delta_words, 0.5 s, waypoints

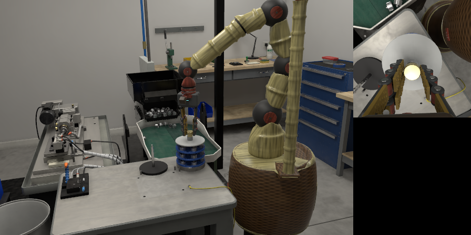R 39 515 1393, 0 100 0, 95 0 -31, 30. Base. Camera 690, -1 31 95, 100 4 0

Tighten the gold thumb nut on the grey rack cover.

R right 1 cw 24 close 29 B500500500
